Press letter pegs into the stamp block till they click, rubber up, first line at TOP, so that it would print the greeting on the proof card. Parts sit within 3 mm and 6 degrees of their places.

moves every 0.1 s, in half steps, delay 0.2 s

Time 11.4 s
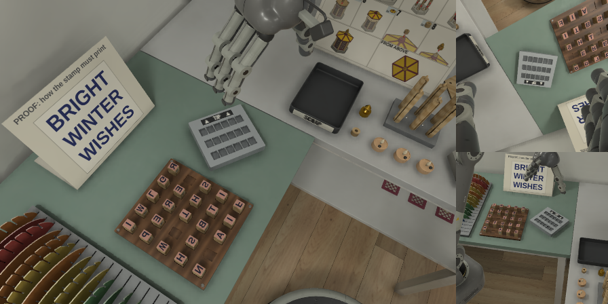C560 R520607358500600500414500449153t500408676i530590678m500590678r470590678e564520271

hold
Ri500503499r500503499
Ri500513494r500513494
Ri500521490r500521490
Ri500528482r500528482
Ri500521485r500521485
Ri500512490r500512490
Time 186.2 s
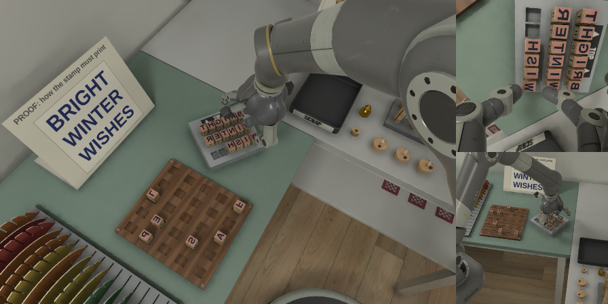C560 R524671365496600506457493590028t500474676i530610668m500525678r470609669e545538288

Rm500495500
Rt500504500m500495500
Rt500504500m500495500
Rt500504500m500495500
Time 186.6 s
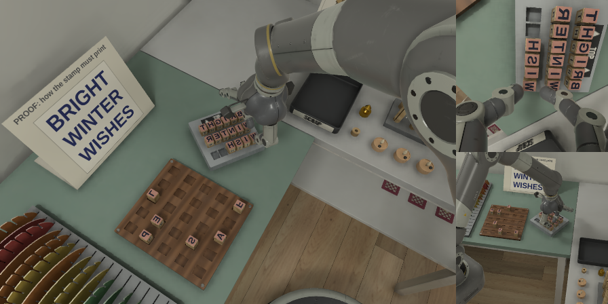C560 R524671365496600506457493590020t500477675i530624658m500520678r470623658e545538288

Rt500504501m500495500
Rt500504501m500495500
Rt500504500m500495500
Rt500505500m500495500
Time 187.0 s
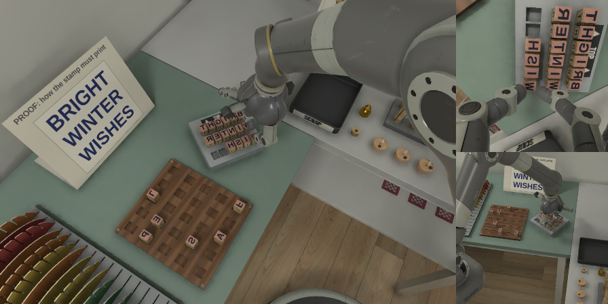C560 R524671365496600506457493590010t500481676i530624657m500515678r470623658e545538288

Rt500506500m500495500
Rm500496500
Rt500505500m500497500
R500504500t500504498m500493497r500501499
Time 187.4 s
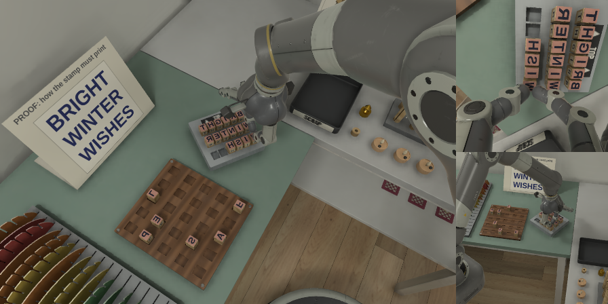C560 R524671365496600506457493590000t500486676i530624657m500509678r470623658e545538288

R500508500t500513494i500495504m500480490r500498501
R499512502t500522489i500493506m500467481r500495504
R499514502t500527485i500492506m500459473r500492506
R499516502i500492506r500493505
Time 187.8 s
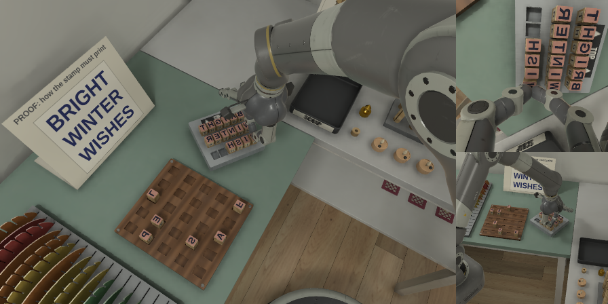C560 R524672365496600506457493590000t500489676i530622659m500507678r470620661e545539288

R499520502i500492506r500495503
R499518502i500492505r500499501
Ri500492505r500501499
Ri500492505
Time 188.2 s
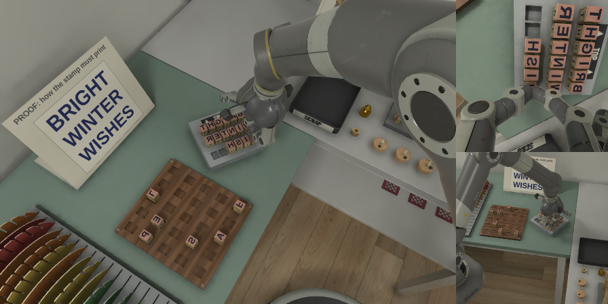C560 R524674365496600506457493590000t500491675i530611667m500506678r470606672e544540289

Ri500492505
R500510500i500493504m500461474r500503498
R501498498t500516491i500502499m500472483r500508494
R499486497t500500498i500515490m500495495r500518487
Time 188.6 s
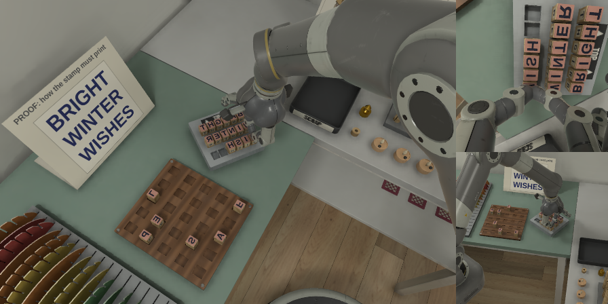C560 R524674365496600506457493590000t500491675i530603672m500506678r470603673e544540289

R493480488500504500500t500488501i500522485m500512500r500516488
R484482472500512500500t500488501m500515501
R472492447500522500500i500511491m500513502r500506495
R461496424500532500500r500507494
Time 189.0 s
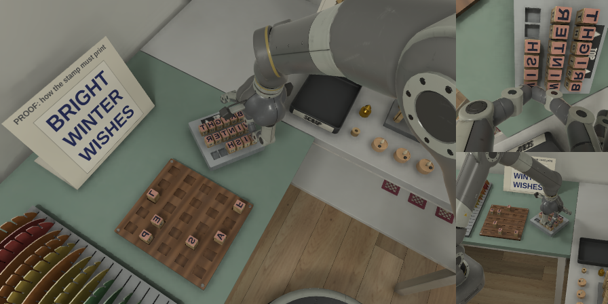C560 R523671364496600506459493591002t500486675i530618663m500510676r470617664e544537286

R452496410501538498500t500497500i500502498
R451498408499540497500
R450502407498538499500
R451500409500538500500
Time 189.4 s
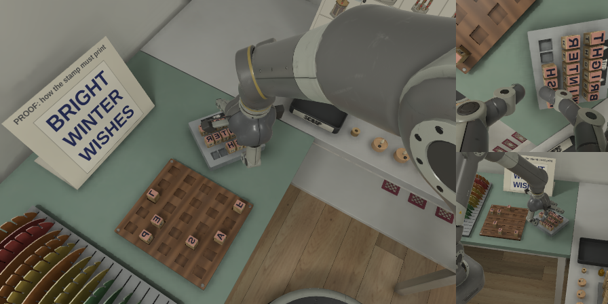C560 R514670347498600507484492598020t500477676i530624657m500521678r470624658e537532272

R451500409500538500500
R451500408498538499500e469498427
R451500408498538499500
R451500408498538499500
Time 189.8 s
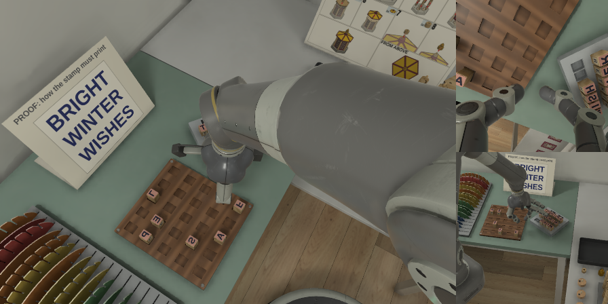C560 R503670326500600507514493599021t500477676i530625657m500521678r470625657e531530256

R451502412500538500500
R455506418500536500500
R468510438498526499500
R480514464498516499500
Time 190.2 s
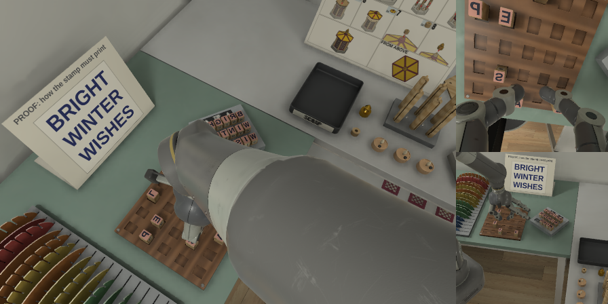C560 R492670306502600507542493590021t500477676i530625657m500521678r470625657e526531241

R490516484
R497514496
hold
hold
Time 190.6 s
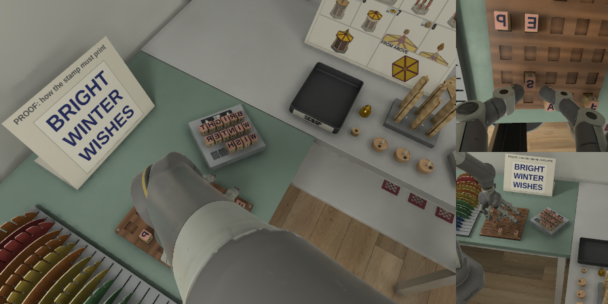C560 R488673299504600506551493585021t500477676i530625657m500521678r470625657e523533238

hold
hold
R500514500
R500526500
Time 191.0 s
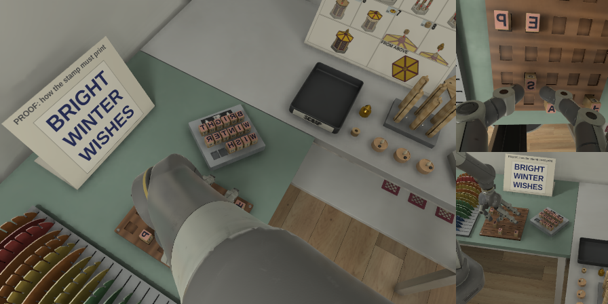C560 R488674299503600506551493586021t500477676i530625657m500521678r470625657e523533238

R500526500
R500518500
R502512501
R502506501t500504500m500496500
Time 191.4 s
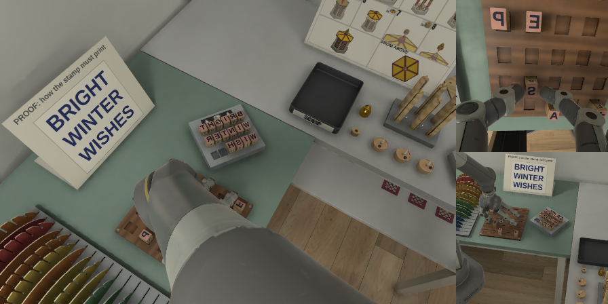C560 R488679299504600506551493586021t500477676i530625657m500521678r470625657e521536240

R500502500t500505498i500498502m500491497r500499501
Rt500503500i500500501m500497500r500500499
R500500500t500505498i500498502m500492497r500499501
Rt500510497i500493506m500484494r500495504
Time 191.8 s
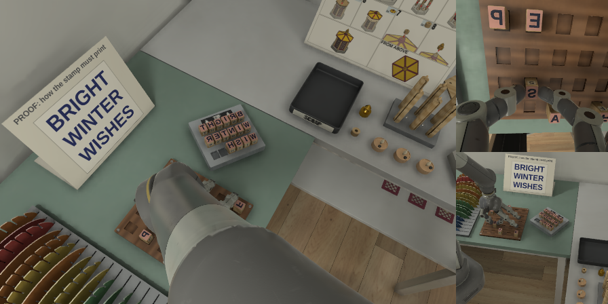C560 R488679299504600506551493586015t500479675i530624657m500517678r470624658e520536240

Rt500513495i500491508m500479491r500493506
R500498500i500491507m500481492
R500490500i500494504m500482493r500492506
R500478500t500511496i500494504m500484493r500492506
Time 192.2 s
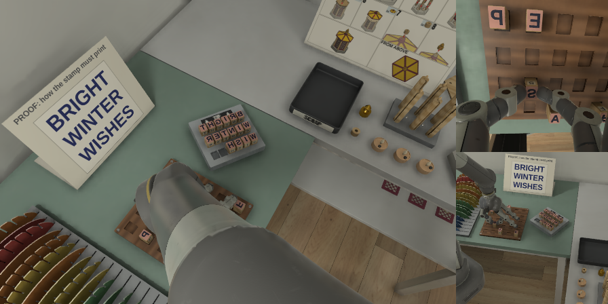C560 R488679299503600506551493586013t500480675i530615665m500516677r470618662e520536240

R502458501t500510497i500494504m500485494r500492506
R502446501500498500500i500493505r500492505
R502450510500486500500t500509497i500494504m500486495r500492505
R505466522500470500500i500497502m500487495r500492505
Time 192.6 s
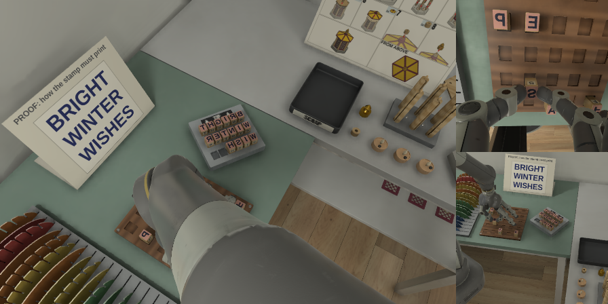C560 R488671299503600506551493586013t500480675i530608670m500516677r470610669e525532238

R510482545500442500500t500508497i500502499m500488495r500492504
R514490562501416498500i500501499m500488496
R517496570501408498500t500507498i500501499m500489496
R517498570500408500500m500490496r500496502
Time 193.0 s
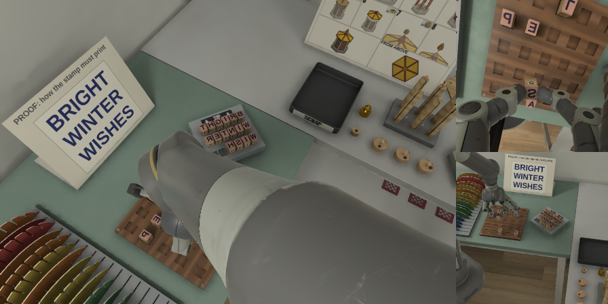C560 R490666308501600507510493599013t500480675i530606672m500516678r470600674e531528246

R515500570500408500500t500506498i500498501r500496502e526500570
R516500568500410500500i500497502m500491497e526504566
R514500567500412500500t500505498i500496502e528508567
R516500568500412500500m500492497e530510568
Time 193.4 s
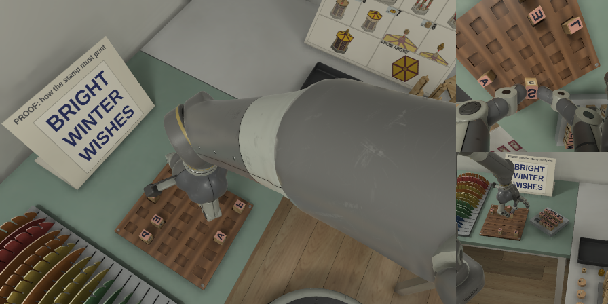C560 R493666324496600506443493582013t500480675i530604672m500517678r470596676e537528261

R517500566499412502500i500499500e531512568
R514498567499412502500i500498501m500493497
R514500567500412500500i500497501
R514502567500412500500
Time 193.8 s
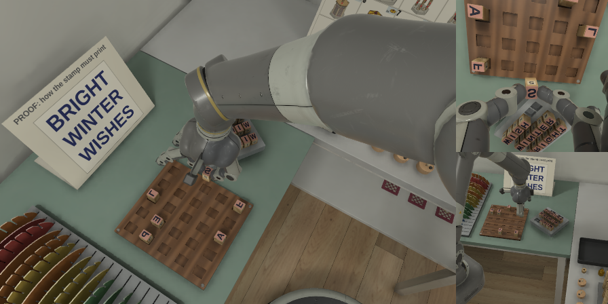C560 R497666338493600502404493528014t500480675i530601674m500517678r470595676e543531277

R514502567502412501500t500506498m500490497
R511504554501430503500t500507498i500497501m500489496
R508506535499456502500i500497501m500488496
R502508514502478501500m500489496
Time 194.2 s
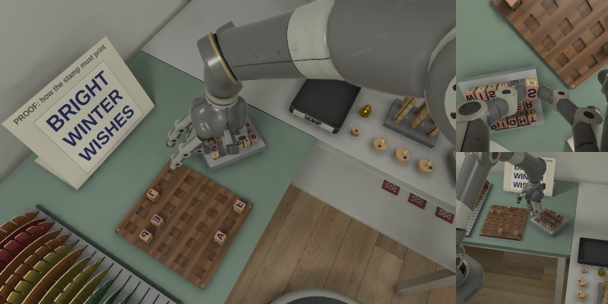C560 R500666352493600497406493466013t500480675i530597675m500517678r470595676e550537290

R500508504
Rt500506498m500491497
R500502500
Rt500505498m500492497
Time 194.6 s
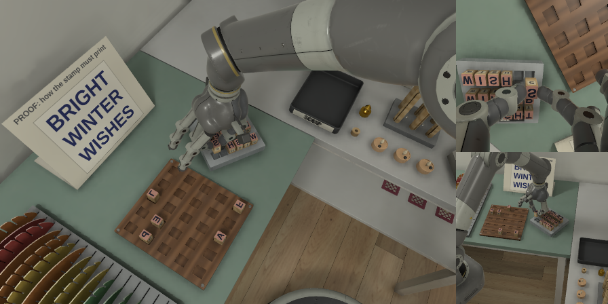C560 R500668354493600497410493457013t500480676i530595676m500517678r470595676e550539292

hold
Ri500501500m500493497r500501499
R500506500i500502499r500502499
R500516500i500502499
R498522499m500491497
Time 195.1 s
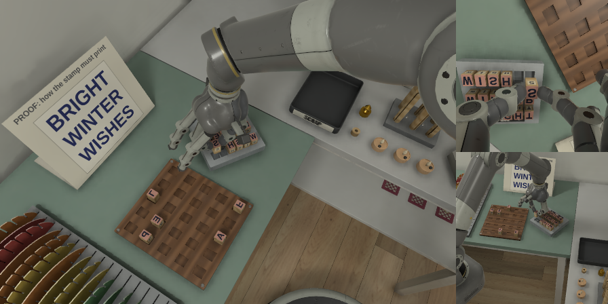C560 R500668354493600498410493457014t500480675i530596676m500517678r470596676e550539292

R500522500t500507498i500499500m500489496r500499500
R501520498m500488496
R501516498i500498501r500498501
R500512500500498500500m500489496
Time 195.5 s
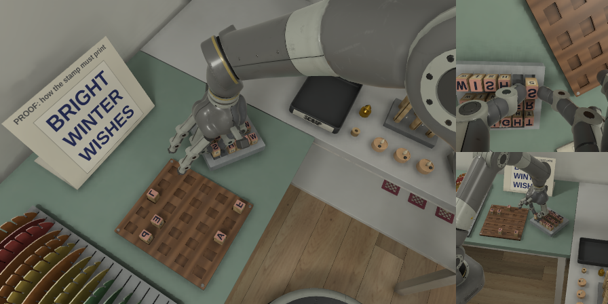C560 R500673354493600497410493457013t500481675i530596675m500517678r470596676e549541294

R500508500t500506498m500490497
R502508501t500505498m500491497
R500508500m500492497
R500506500t500504498i500501500m500493497r500501500
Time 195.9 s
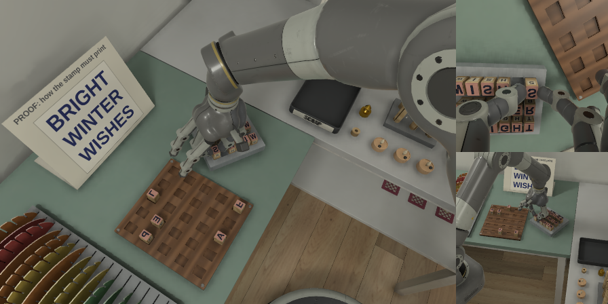C560 R500676354493600497410493457013t500480676i530595676m500517678r470595676e549542295

Ri500502499m500493498r500502499
Rt500505498i500503499m500492497r500502499
Rt500507498i500501499m500489496
Rr500500499
Rt500503499i500499500m500495499r500499500
R500500500t500499500m500501500
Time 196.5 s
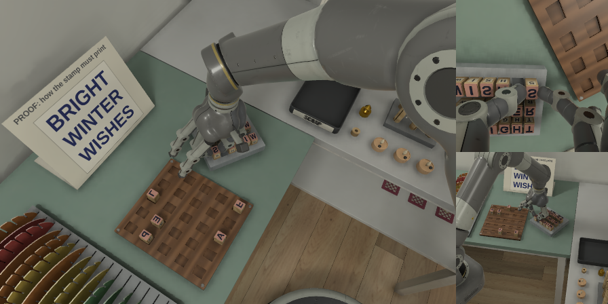C560 R500676354493600497410493457013t500481675i530596675m500517678r470596675e549542295

R500496500t500498500m500502500
R500490500t500496500m500503500
R500480500m500503500
R500470500498500499500i500503499m500503500r500504499
R500476500t500498500i500513493m500503500r500513493
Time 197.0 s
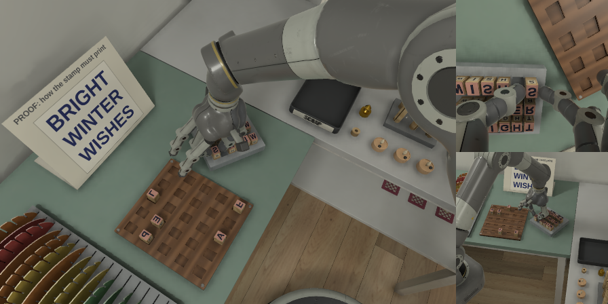C560 R500673354493600497410493457020t500477675i530596675m500521678r470596675e549541294

Ri500517490r500517490
Ri500516490r500516490
Rt500501500i500519487m500498500r500519486
Rt500504500m500495500
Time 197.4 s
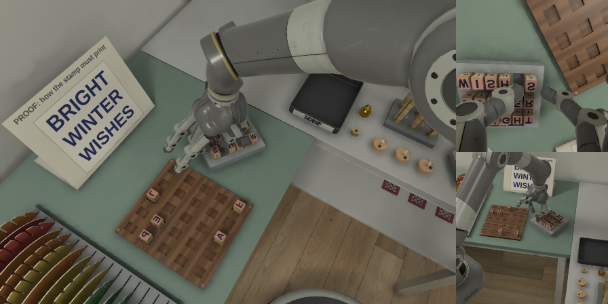C560 R500671354493600497410493457024t500476675i530611667m500523678r470611667e550540293

Rr500509493
Rm500495500
Rt500504501m500495500
Rm500495500
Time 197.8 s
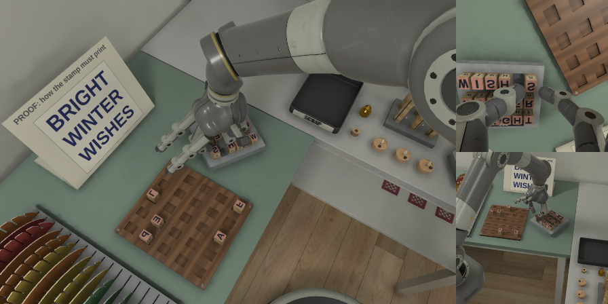C560 R500671354493600496410493457016t500479675i530624657m500518678r470625656e550540293

Rt500504500m500495500
Rt500505500m500495500
Rt500505500m500495500
Rt500505500m500495500
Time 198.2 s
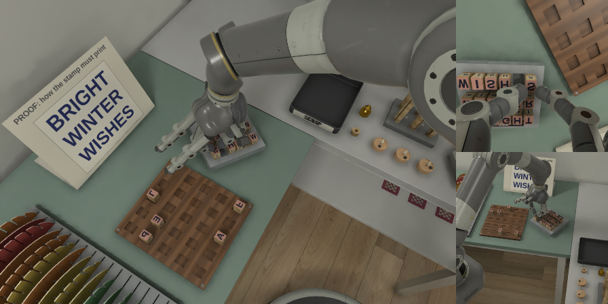C560 R500671354493600496410493457007t500483676i530624657m500513678r470625657e550540293

Rt500505500m500495500
R500502500t500505500
R500506500t500505498i500499501m500492497r500499501
R500512500t500514494i500494505m500478489r500496503
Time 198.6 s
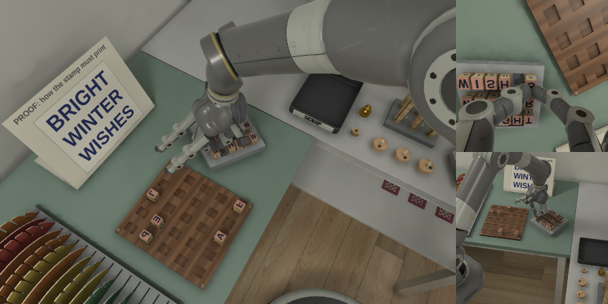C560 R500671354493600497410493457000t500488676i530625657m500508679r470625657e550540294

R500514500t500523487i500493506m500465478r500493506
R500516500t500527485i500493506m500460473r500492507
R503518499i500492506r500492506
R503516499t500525487i500492506m500462476r500492506
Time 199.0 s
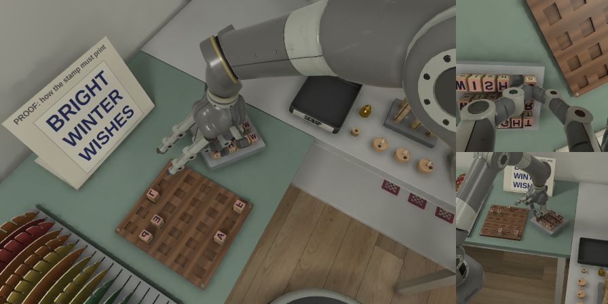C560 R499673354493600497410492457000t500490675i530619662m500506677r470619662e549542294

Rt500522489i500492506m500466480r500492506
Rt500518491i500492505m500471484r500492505
Rt500515493i500495503m500476488r500495503
Rt500514494i500499501m500478489r500501499
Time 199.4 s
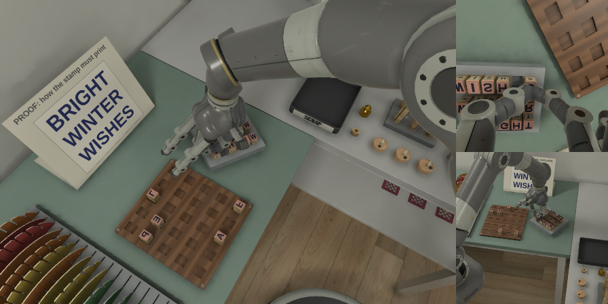C560 R500674354493600497410492457000t500490675i530610669m500506677r470610669e549542295

R501500498t500509495i500505497m500484492r500507496
R501486498t500497499i500511492m500500498r500512492
R494480490501506498500t500487500i500513489m500514500r500512490
R484480479500516500500t500486501i500513489m500516501r500509492
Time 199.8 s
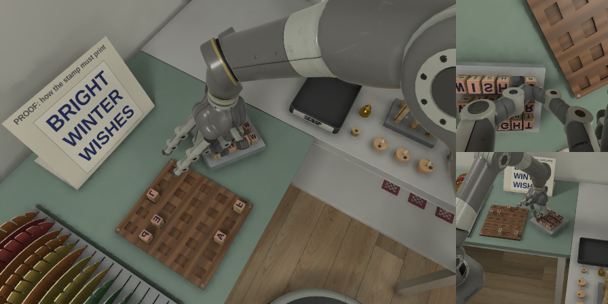C560 R500673354493600496410493457000t500489675i530611668m500507677r470613666e549541294

R466488455500530500500r500508493
R451494432500544500500r500505496e462480446
R441498416500552500500m500503500
R438498412501556498500
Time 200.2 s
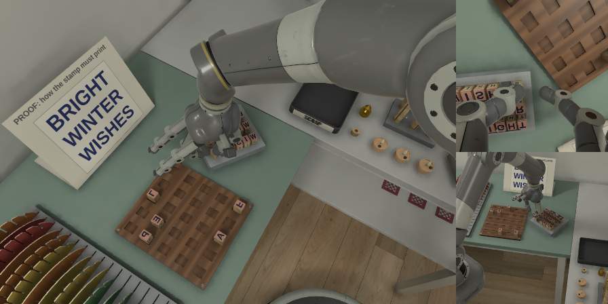C560 R493670344493600498403492478023t500476676i530624657m500522678r470624657e545537286

R439500415501556498500
R437500414500556500500
R439500415500554500500
R442504418500552500500
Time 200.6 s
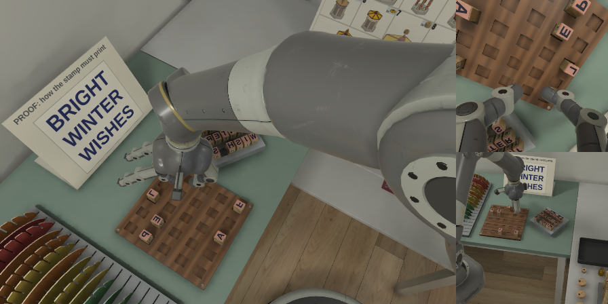C560 R479670325493600502402493521025t500475676i530624657m500523678r470625657e535534272

R454510438500540500500
R473514460500526500500
R486514482499512502500
R495512496
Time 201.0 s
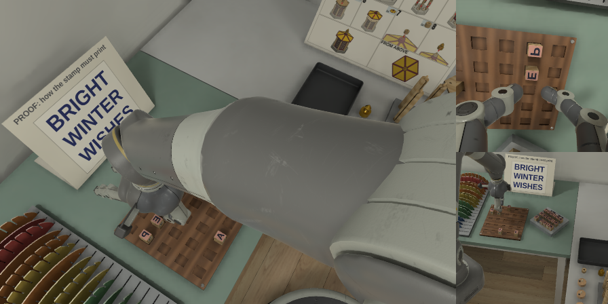C560 R469672312494600504414493550025t500475676i530624657m500523678r470625657e527535261

R500508500500500500500
hold
hold
hold
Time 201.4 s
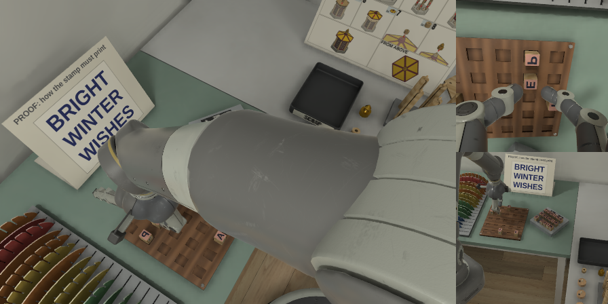C560 R468674311494600504415493551025t500475676i530624657m500523678r470625657e526536261

R500514500
R500526500
R500526500
R500518500
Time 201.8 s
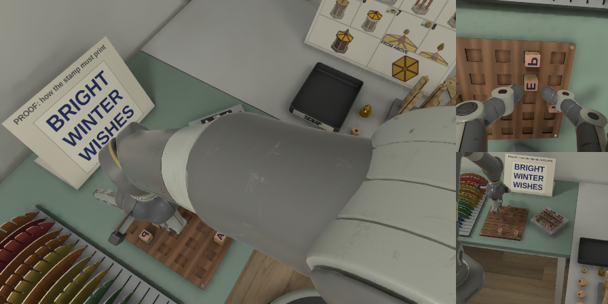C560 R468677311494600504414493551025t500475676i530624657m500523678r470625657e525538262

R501512498
R500506500
R500502500
hold
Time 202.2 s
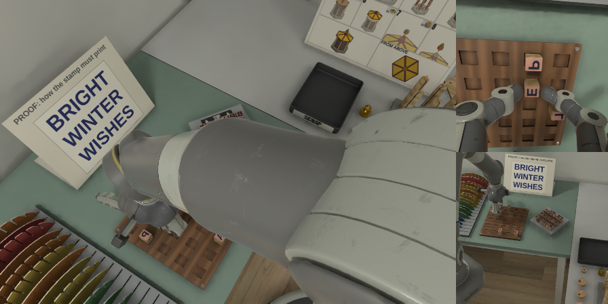C560 R468680311494600504414493551025t500475676i530624657m500523678r470625657e524539263

Rt500504500m500496500
Rt500506498i500499501m500492498r500498501
Rt500503500i500501500m500497500r500500499
R500500500t500506498i500498502m500493498r500498501
Rt500510497i500493506m500487495r500495504
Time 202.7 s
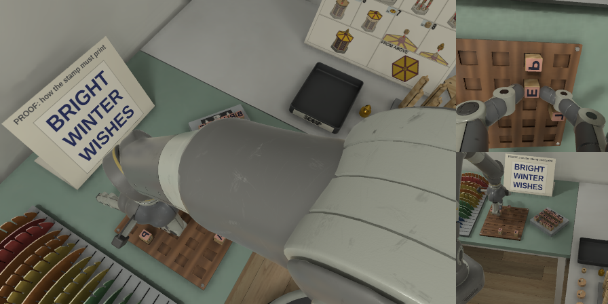C560 R468680311494600504414493551019t500478676i530624657m500520678r470623658e524539263

Rt500511496m500483494r500494505
R500498500t500509496i500492506m500486494r500492506
R500490500t500509497i500492506m500487495r500492506
R500478500t500508498i500492506m500488496r500492505
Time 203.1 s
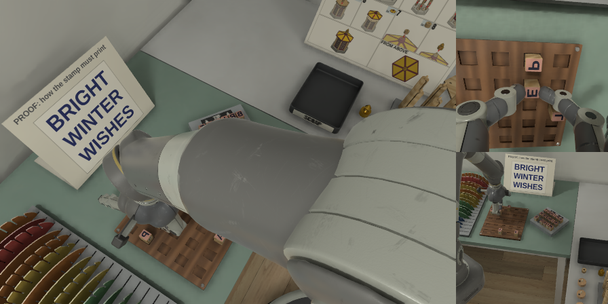C560 R468680311494600504414493551017t500479675i530617663m500519677r470618662e524539263

R500458500i500492505r500492505
R502444501i500492505r500492505
R508450511500504500500t500507497i500492505m500489496r500494504
R520466523498508499500t500506498i500492505m500491497r500494504
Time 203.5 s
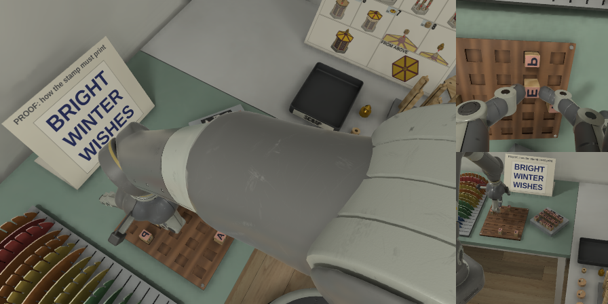C560 R468671311494600504414493551017t500479676i530608669m500519678r470609668e528535261

R536482544498516499500t500505498i500492505m500493497r500494503
R548490561500522500500t500504499i500495502m500493498r500495503e511496514
R557496570500526500500i500499500m500493498r500496503
R560500573500528500500i500500499m500492497
